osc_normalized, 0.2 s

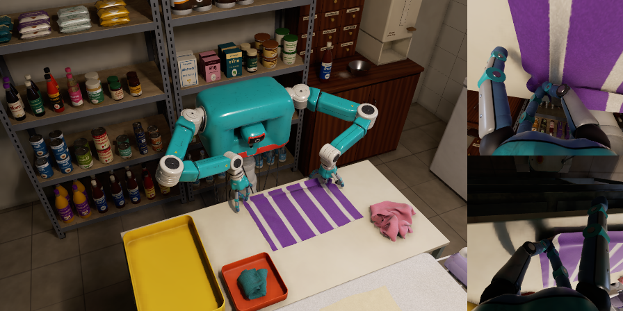R 309 -125 24, 18 18 -97, 68 68 25, 0, tips 0 1 122, 85 0 118, 0 6 126, -75 0 122. L 358 273 29, -18 18 -97, 68 -69 -25, 0, tips 0 3 123, 75 0 122, 0 -6 123, -75 0 122. Base. Camera 1437 -592 1307, -72 27 -64, 37 93 -2

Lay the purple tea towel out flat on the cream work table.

[-0.007, -0.001, -0.004, 0.015, -0.022, 0.002, 1.00, 0.000, 0.000, 0.000, 0.000, 0.000, 0.000, 0.000, 0.000, 0.000, 0.000, 0.000, 0.000, -0.016, 0.003, -0.002, 0.045, 0.041, 0.000, 0.99, 0.000, 0.000, 0.000, 0.000, 0.000, 0.000, 0.000, 0.000, 0.000, 0.000, 0.000, 0.000, 0.000, 0.000, 0.000]
